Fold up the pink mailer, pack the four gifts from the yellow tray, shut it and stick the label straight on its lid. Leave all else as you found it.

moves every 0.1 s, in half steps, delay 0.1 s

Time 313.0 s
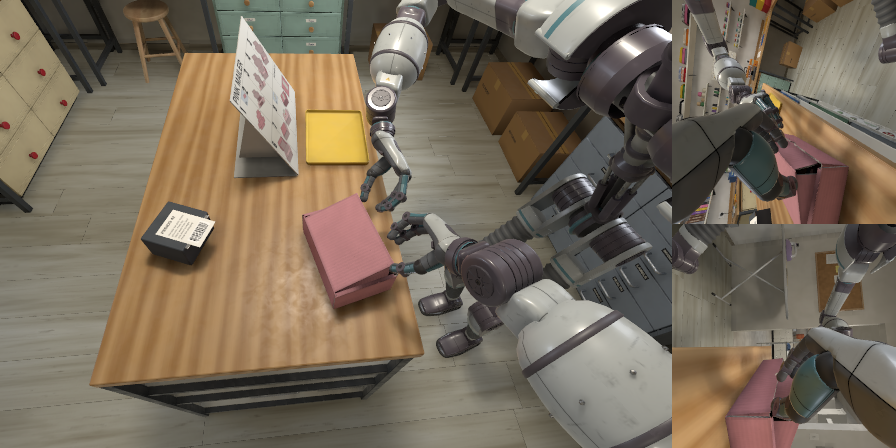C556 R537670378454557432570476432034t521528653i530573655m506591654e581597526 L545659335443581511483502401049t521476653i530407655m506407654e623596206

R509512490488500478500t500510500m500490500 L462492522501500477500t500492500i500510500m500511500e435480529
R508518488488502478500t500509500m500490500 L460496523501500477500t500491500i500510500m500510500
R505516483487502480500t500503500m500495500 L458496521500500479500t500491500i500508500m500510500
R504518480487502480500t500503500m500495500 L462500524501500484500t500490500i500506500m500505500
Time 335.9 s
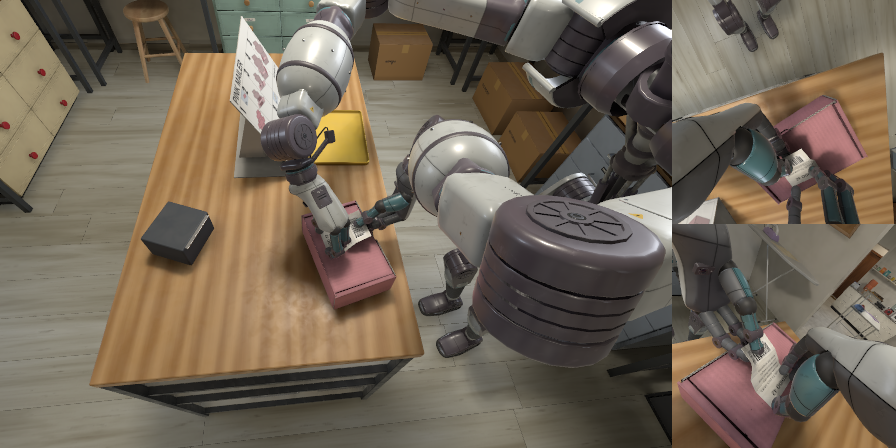C556 R507671350500600500558500418040t521528653i530588654m506588654e525582469 L528668358415541467462409485000t522452653i530437655m506437654e553569279

hold
Rt501500500 L500498500t499494499i500504499m500502499
L501494502t500499500i500500501m500499500
Rt501501500m500501501 L499492502t500501500
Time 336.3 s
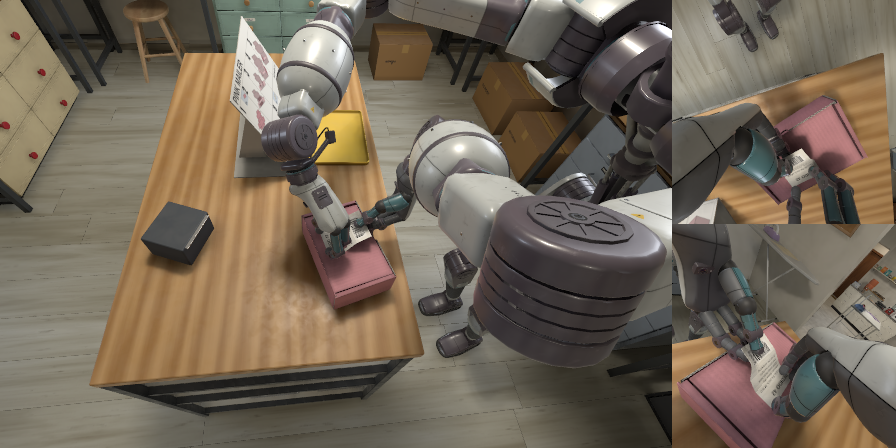C556 R507671350499600501558501419040t521527653i530588654m506588654e525582468 L528668358415541467462409485000t522452653i530436655m506437654e553569279

L499494502i500499499
Rt502501500 L505496504t500501500i500498500m500500499
Ri500501501 L513498506t500501499i500499499m500499499
Rm500501501 L519498508t500505500i500496499m500496499
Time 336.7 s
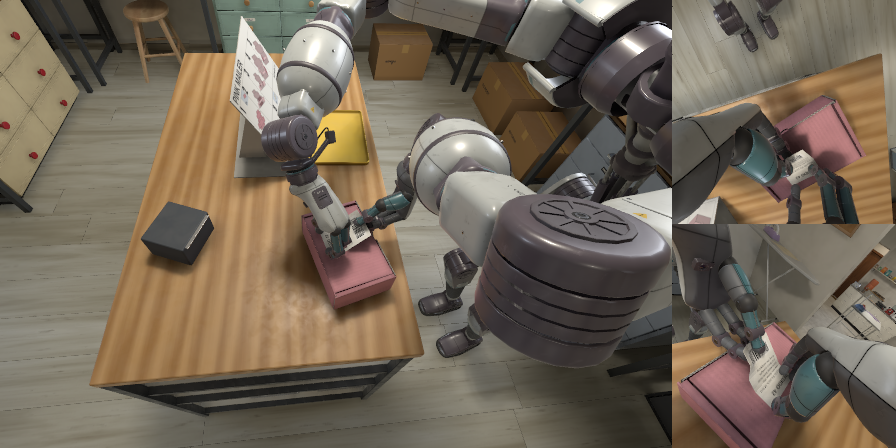C556 R507671350499600500558501419040t521527653i530588654m506588654e525582468 L528667358415541467462409485000t522454653i530433655m506434655e553568278

L521498508t500506500i499493498m500491499
L518498510t500504501i499494498m500491500
Rt499500500 L519496508t500501500i499497498m500496500e496494513
R499510502500500500500i499501500e498498499 L522496509t500499500i500501500
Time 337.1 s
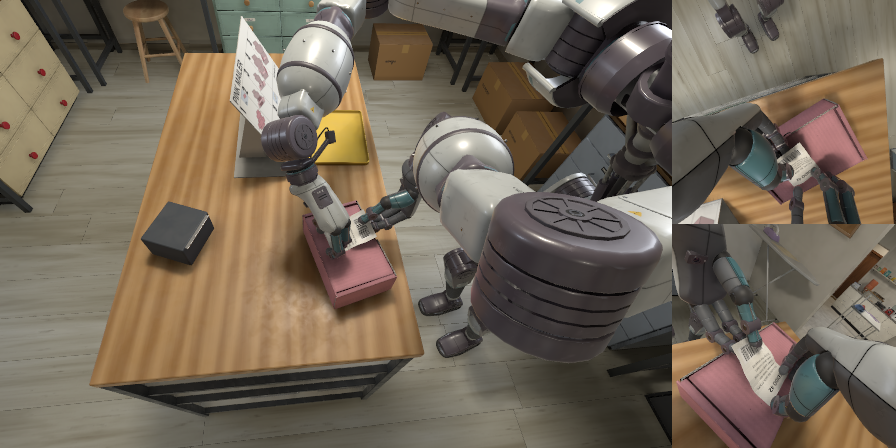C556 R507671350500600500558500419040t523528653i530588655m506588655e525583469 L531666359415540467462409485013t521459653i530424654m506427654e552569280

R499510502m500501500 L530498513i501502501
Rt498500500 L533494516
L531496515
Ri500501500 L520498510m500503499
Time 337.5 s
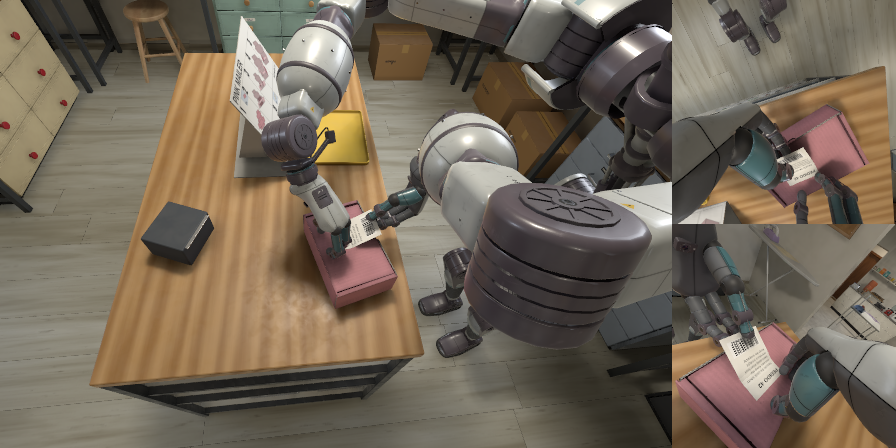C556 R507671350500600500558500419040t523528653i530588655m506588655e525582469 L536666361415540467462409485013t521458653i530426654m506424655e551569282

Lm500503499
Ri500499500 L500500500m500502500
Rt498499500m500499500
hold
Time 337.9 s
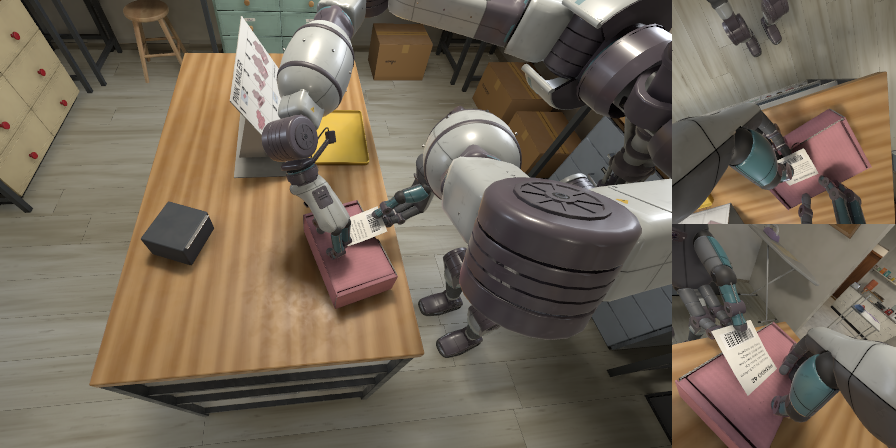C556 R507671350500600500558500419040t522528653i530589655m506589654e525582468 L539665363415541467462409485011t521458653i530426654m506427654e551569284

L496502499
L494504498m500499500
L492504498
Ri501500499 L490504497m499499500
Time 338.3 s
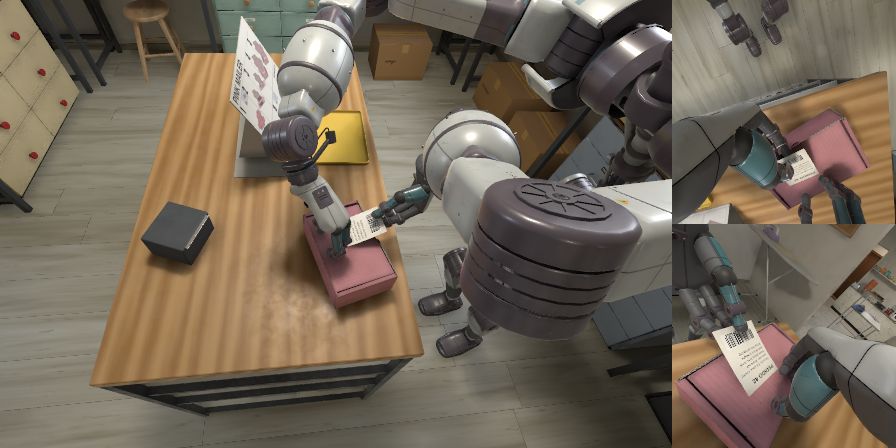C556 R507671350500600500558500419040t522528653i529588655m506588654e525582468 L539665363415541467462409485011t521458653i530426654m506427654e551569284

Rt497500500 L489504497
L489504495e502494499
Rt497499500 L491504495
hold
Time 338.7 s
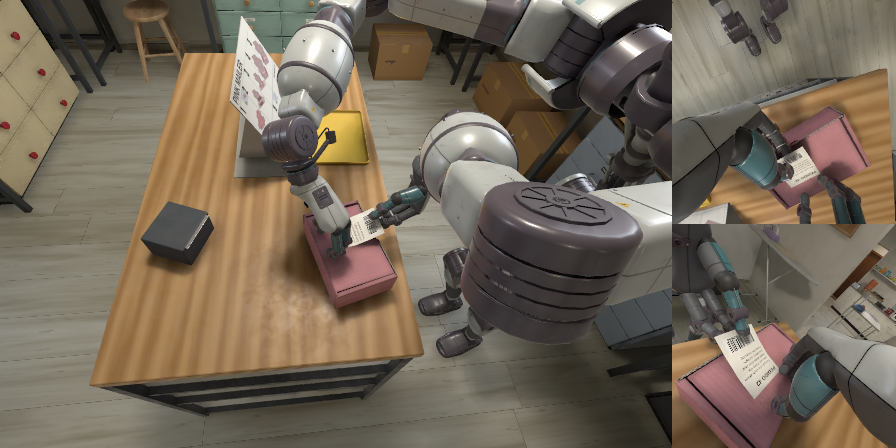C556 R507671350500600500558500419040t522528653i530588654m506589654e525582468 L537666362415541467462409485011t521458653i530426654m505426654e551569283

Lm501500501
Ri499500501
hold
hold
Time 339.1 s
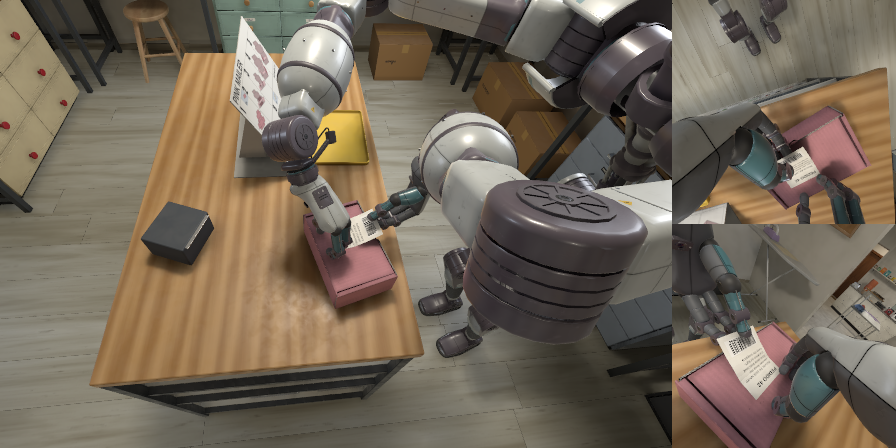C556 R507671350500600500558500419040t521528653i530588654m506588654e525581468 L536666362415541467462409485012t521458653i530426654m506426655e551569283

R497502503t499500500i500499500m500499500 Lt500499500m500502499
R495494503t500504500i500496500m500496500 Lt500496500i500504500m500506499
R491484502t501503500i500497500m500499500 Lt500495500
R489474501t502506499i500495499m500498499 Lt500495500i500505500m500505500
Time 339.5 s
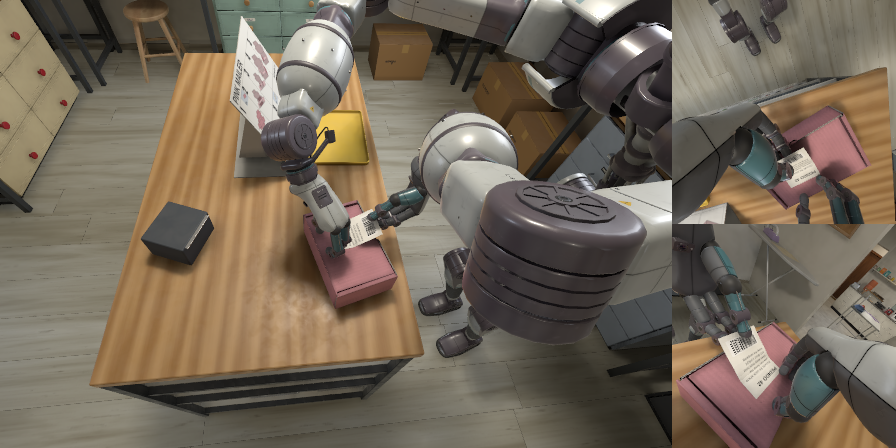C556 R507671350500600500558500419037t520529653i530587655m506587654e525582469 L536666362415541467462409485009t522457653i530427655m506428655e551569283

R484476506t501509498i500494498m500497499 Lt500496500i500505500m500499500
R476484510t500498500i501500500m500501500 Lt500496500i500505500
R471490512t500499500i500500501m500500501 Lt500499499i500501499m500502499
R467490511t500502500i500498500m500499500 Lt500496498i499502498m500504499
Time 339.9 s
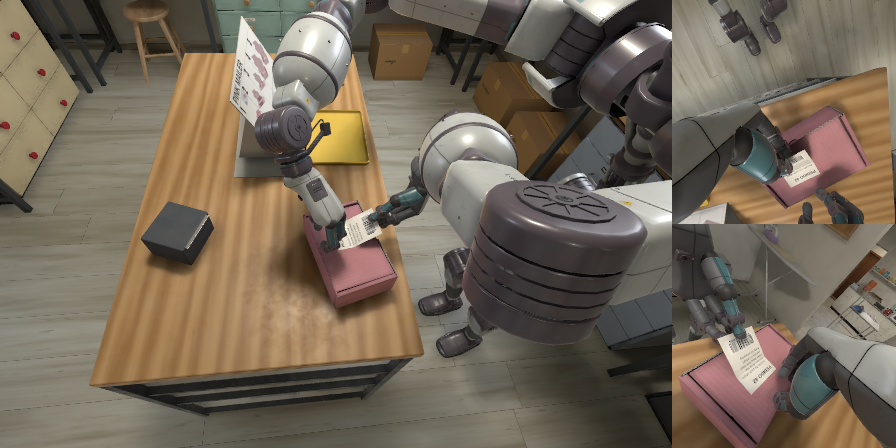C556 R504666351500600500558500419026t522536652i530581654m506584654e525580469 L536666362415541467462409485000t522452654i530433655m506430655e551569283

R472490508t501507499i499495499m500497499 Lt501493497i499504498m500504499
R479492506t500497501i500503500m500500501 Lt501493498i499505498m500503499
R491494503m500501501 Li500506498
hold
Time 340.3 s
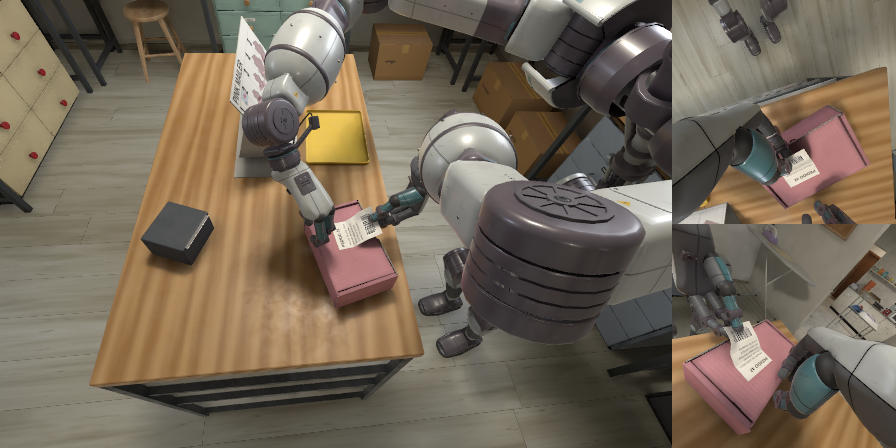C556 R498664353500600500558500419024t522537652i530580654m506583654e525580469 L536666362415541467462409485000t522450652i529432654m506434654e551569283

hold
hold
L500496500
L498492501
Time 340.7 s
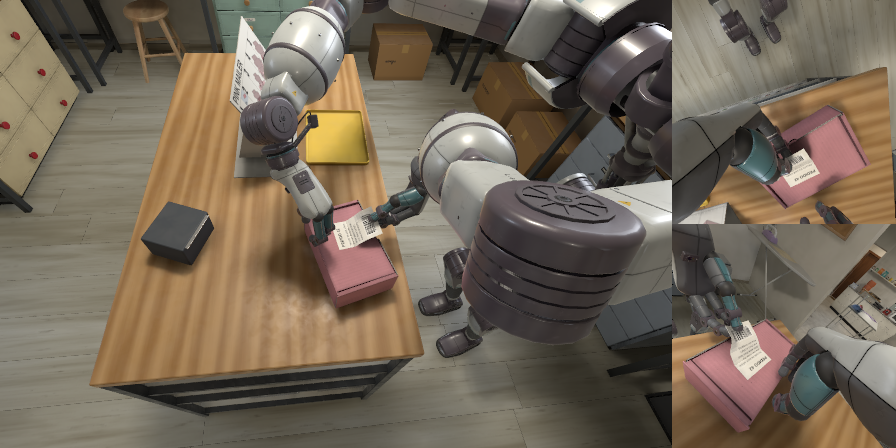C556 R498664353500600500558500419032t521532653i530584654m506584655e525580469 L536666362415541467462409485000t522450652i530433654m506435653e551569283

L498488501t500494498
L498488499
L499488498
L499490498
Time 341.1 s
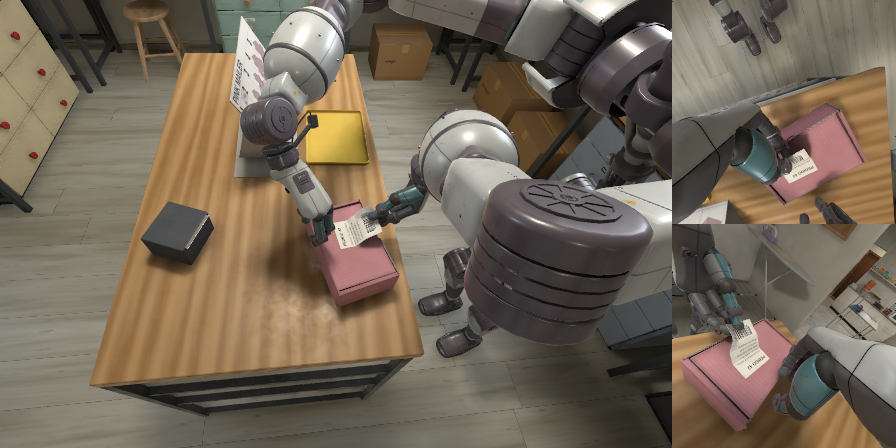C556 R498664353500600500558500419032t521532653i530584654m506584655e525580469 L536664362415541467462409485000t522450652i530433654m506435653e552568282

L499490498
L498488499
L498488499
L498488499t500495498i500503499
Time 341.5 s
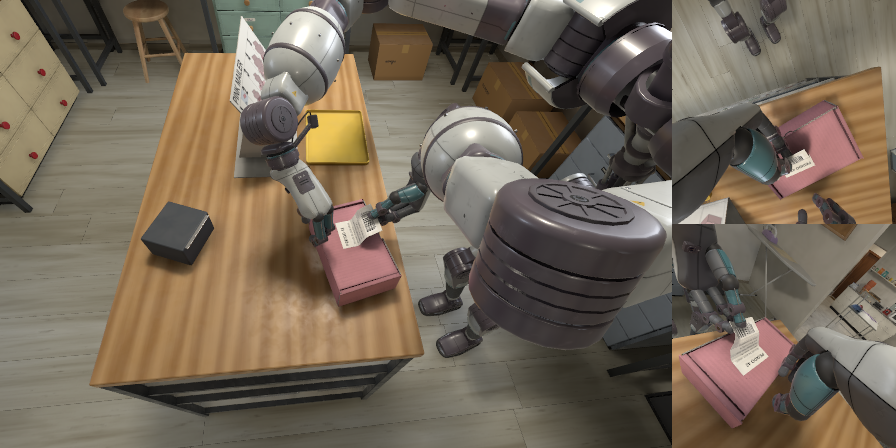C556 R498664353500600500558500419032t521532653i530584654m506584655e525580469 L535662361415541467462409485000t522450652i530434654m506435654e552566281

L498488499t500494498i500503499m500502499
L498488499
L498488499t500497499i500502499
L498490501
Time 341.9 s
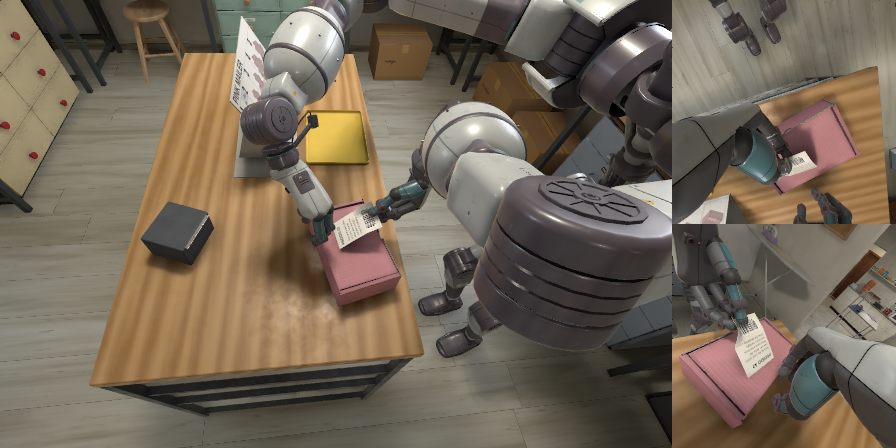C556 R498664353500600500558500419032t521532653i530584654m506584655e525580469 L535660361415541467462409485000t521450652i530434654m506434654e553565281

L498494501
hold
hold
L494498498502496501500
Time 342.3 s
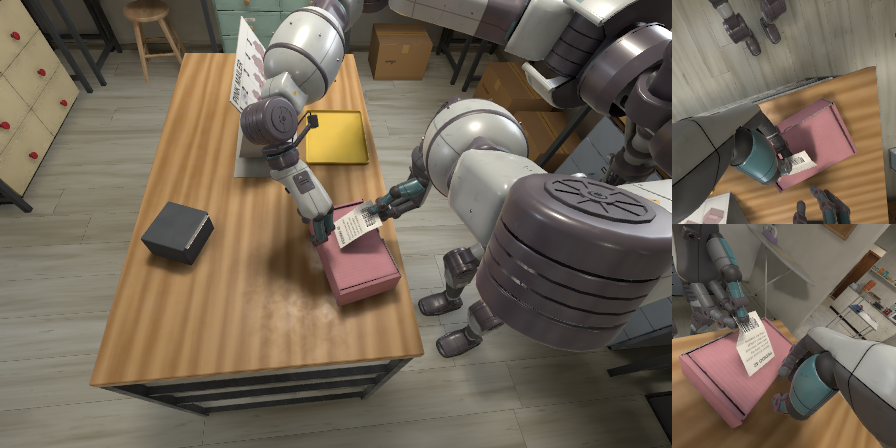C556 R498664353500600500558500419032t521532653i530584654m506584655e525580469 L535658361415541467462409485000t521450652i530434654m506435653e553564280

L489496497504494501500e503494497
L485494494506494502500
L485496494506494502500
R500502500 L487500494506494502500
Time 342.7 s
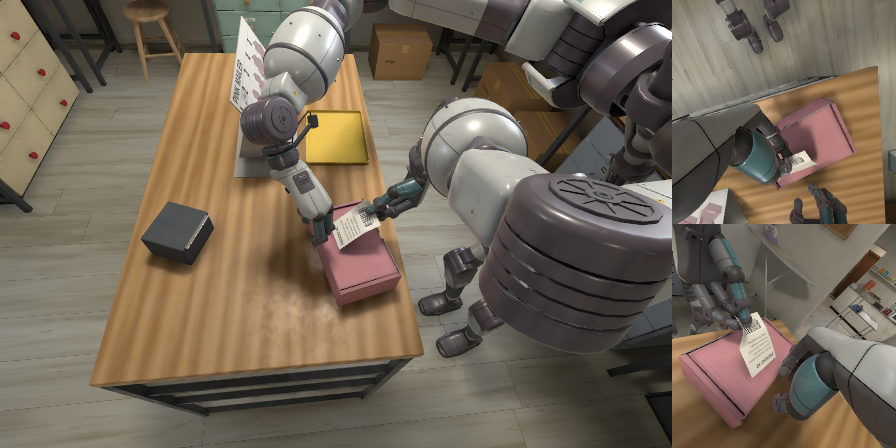C556 R498664353500600500558500419032t521532653i530584654m506584655e525580469 L533658361416541465463409482000t521450652i530434654m506435653e553563279

L487502496506494502500
L487502496506494502500
L487502496506494502500
L492502498
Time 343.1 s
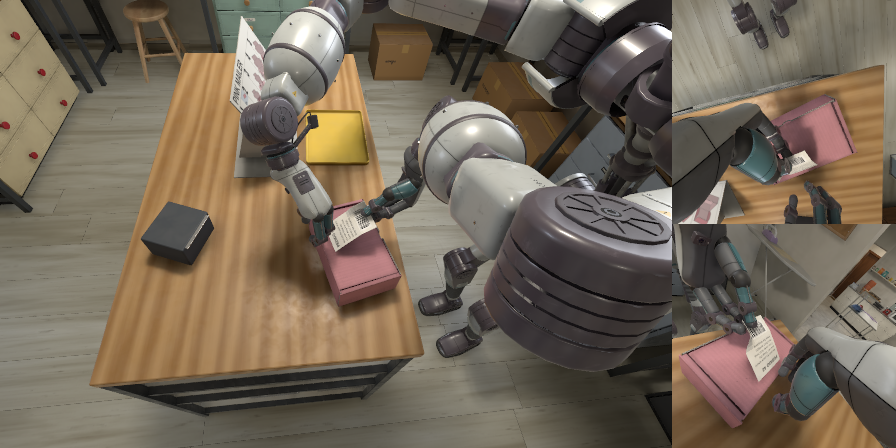C556 R498664353500600500558500419032t521532653i530584654m506584655e525580469 L530658360417541463465409477000t521450652i530434654m506435653e554565277

hold
hold
L500504500
L498508501
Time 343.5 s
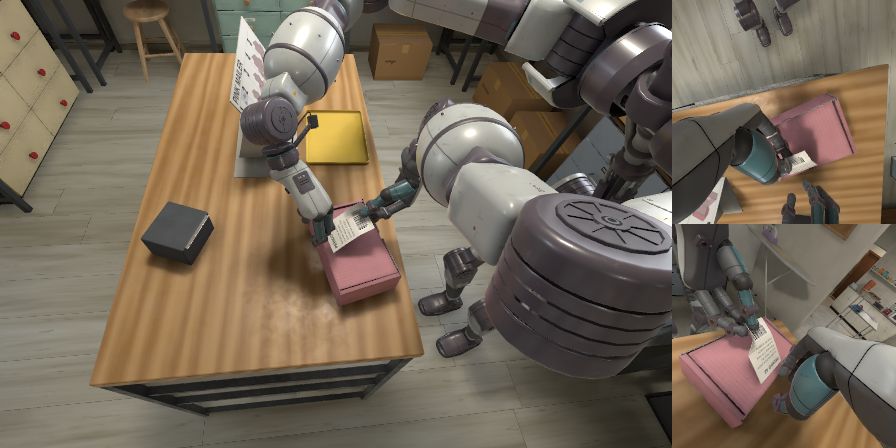C556 R498664353500600500558500419032t521532653i530584654m506584655e525580469 L529658359417542463466409475000t521450652i530434654m506435653e554565276

L498512501
L498512501
L500512500501500498500
L502514501502500494500
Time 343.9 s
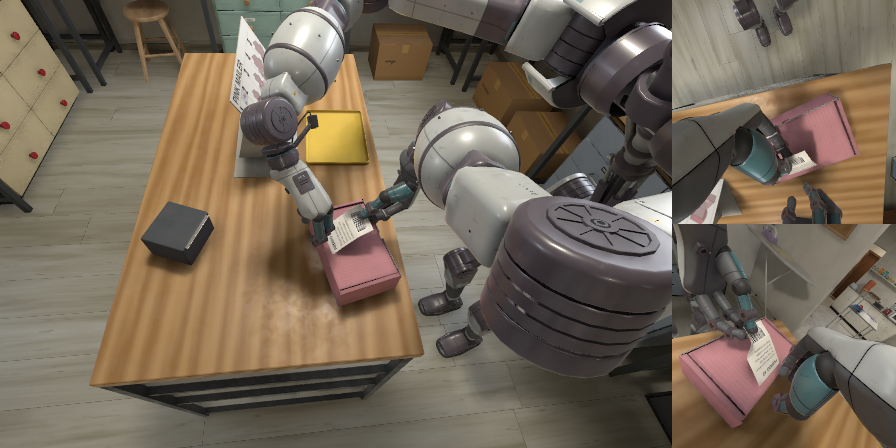C556 R498664353500600500558500419032t521532653i530584654m506584655e525580469 L529660359417542463466409475000t521450652i530434654m506435653e554567276

L506514502502500492500
L506514502502500492500
L504514501503500490500e502506494
L502514501506500487500e505506491
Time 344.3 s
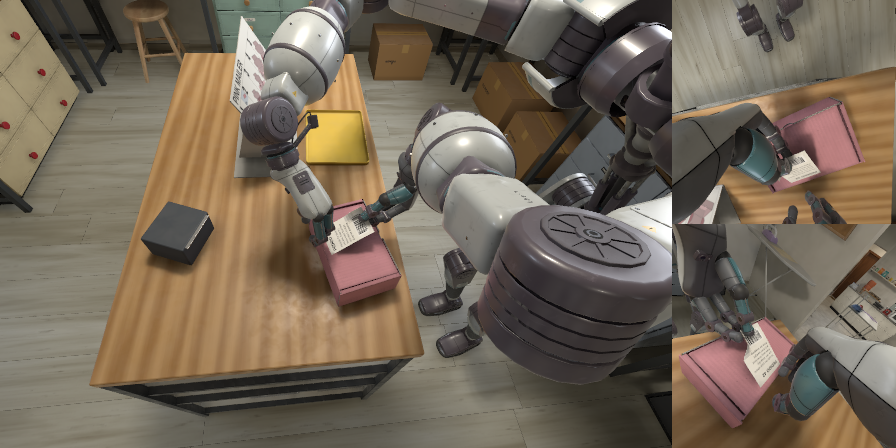C556 R498664353500600500558500419032t521532653i530584654m506584655e525580469 L530663360419546463461412474000t521450652i530434654m506435653e554569275

L499512502506500487500
L501512502506500485500
L500510500504500487500
L500508500504500487500
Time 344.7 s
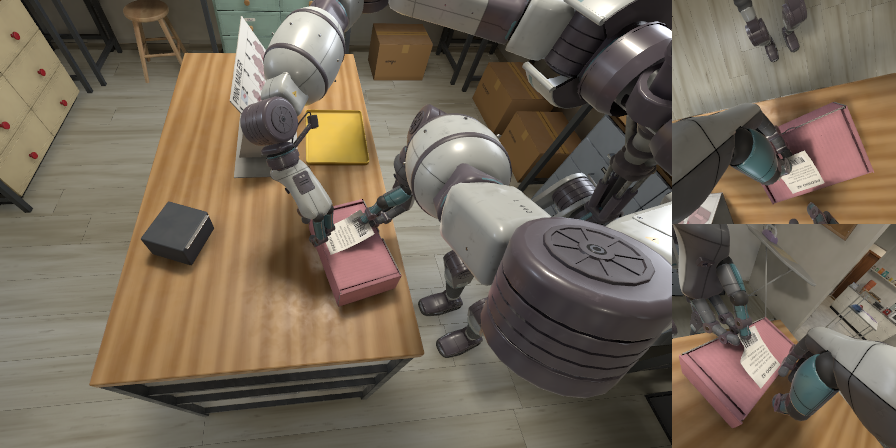C556 R498664353500600500558500419032t521532653i530584654m506584655e525580469 L530666360424555465453417470000t521450652i530434654m506435653e555571273

L500508500504500487500
L500508500506500487500
L498508499506500487500
L499508498503500489500
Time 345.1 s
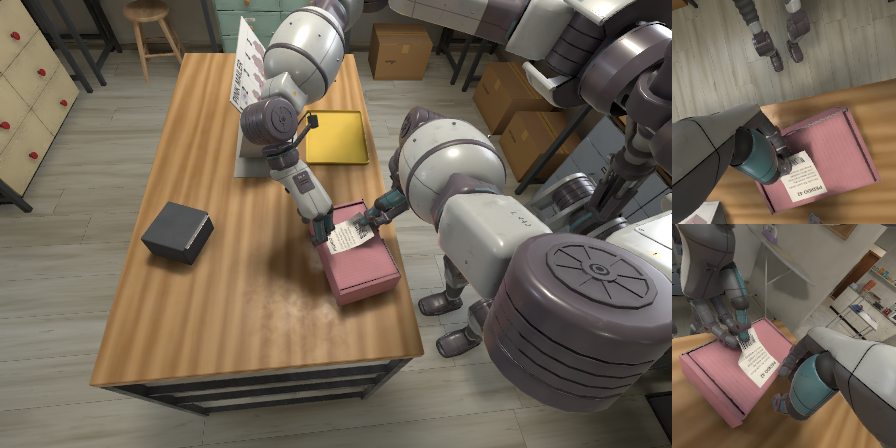C556 R498664353500600500558500419032t521532653i530584654m506584655e525580469 L531668360429563467446422468000t521450652i530434654m506435653e556573270

L499504498502500492500
L500502500t500498500i499501500
hold
hold
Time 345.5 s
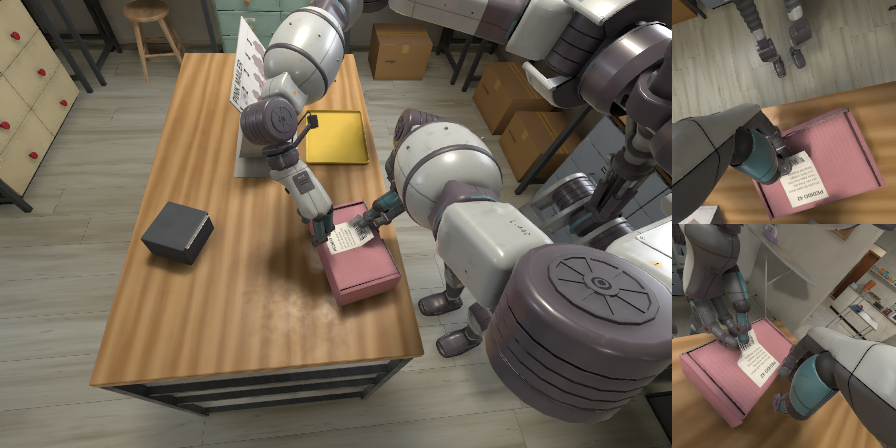C556 R498664353500600500558500419032t521532653i530584654m506584655e525580469 L531669360432566468443425467000t521450653i530433654m506435653e556574268

hold
R513504500500508500500 Lt501497499i500502500m500503499
R525508499498516499500
R538510499498522499500 L500500500t500496499
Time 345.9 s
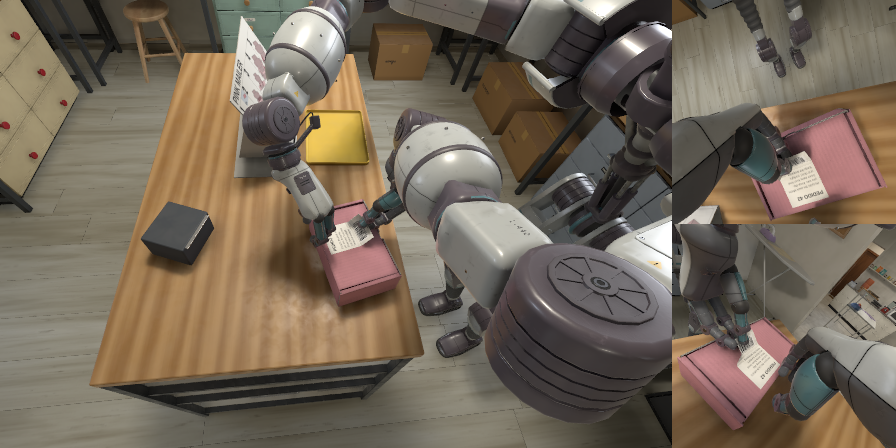C556 R499665353500600500555500417032t521532653i530584654m506584655e525580469 L530669360432566468443425467000t521450653i529433654m505435654e556574269

R544510501496524499500 Li500502499
R547512497496526499500
R542516498496526499500
R532520497498520499500 Li500503499m501503499
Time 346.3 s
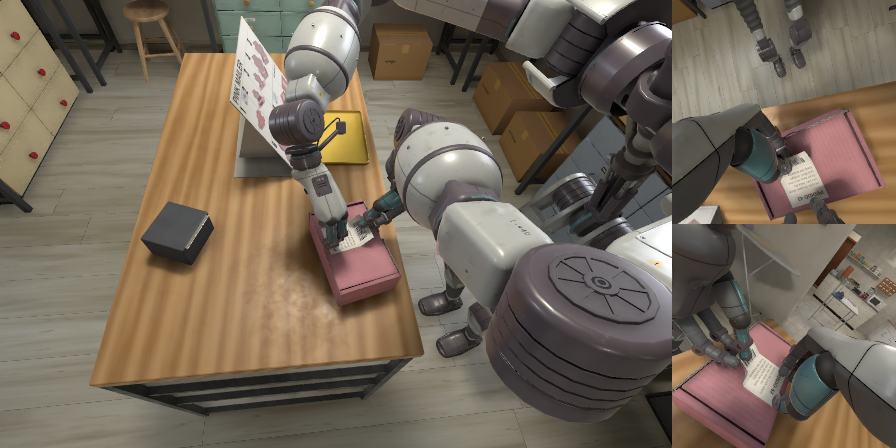C556 R508667353501600498540498409032t521532653i530584654m506584655e529579476 L531669360432566468443425467000t521450653i530433654m505435653e556574269

R521524498498512499500
R509522497
R501516498500502500500
R498514499
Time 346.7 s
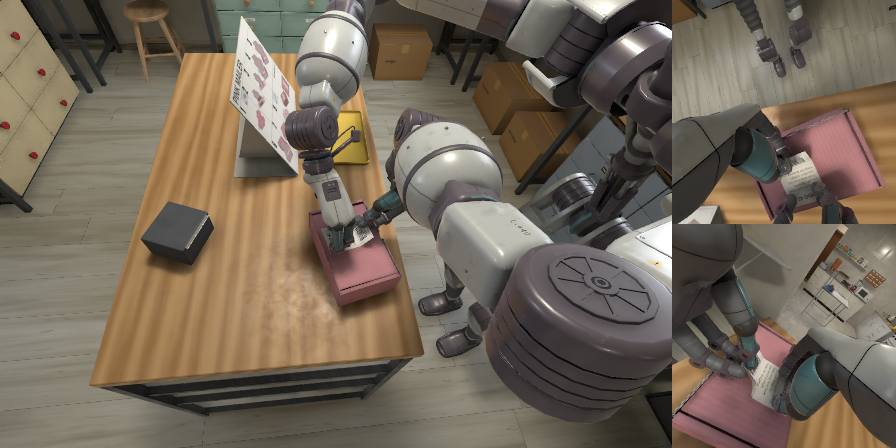C556 R511671352501600497533497406033t522531653i530584654m506584655e530579478 L531669360432566468443425467000t521450653i530434654m506436654e556575269

R499516502
R499516502t499501500
hold
hold
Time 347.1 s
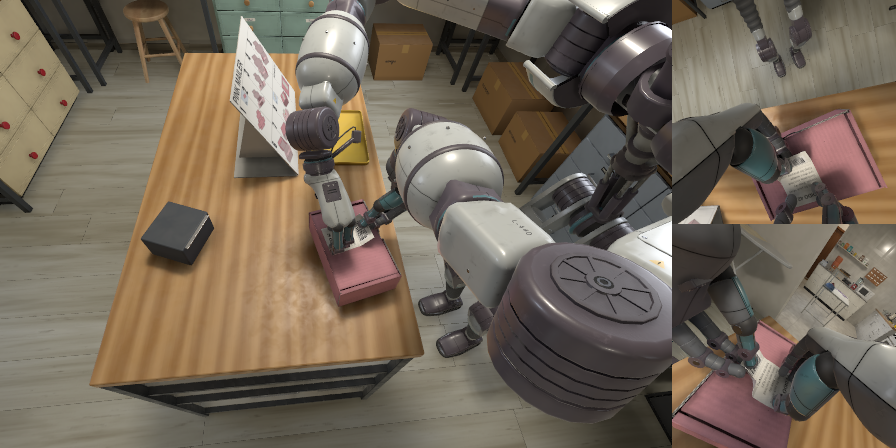C556 R511671352500600499533499405032t522531653i530584654m506584655e529578477 L531669360432566468443425467000t521450653i530434654m506436654e556575269

hold
R500510500t499500501
R500502500
R500496500
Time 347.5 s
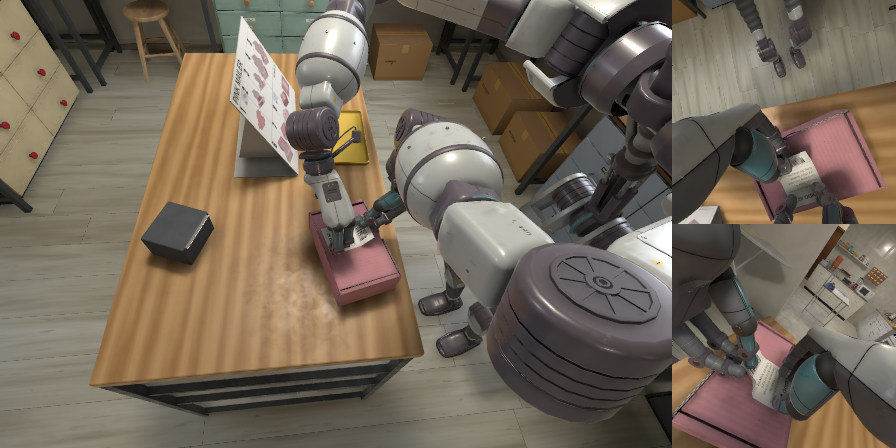C556 R512671352500600499533499405032t521532653i530584654m506584655e529578477 L531669360432566468443425467000t521450653i530434654m506436654e556575269

R501490502
R517486507
R534484512498500499500
R543494515t501500500
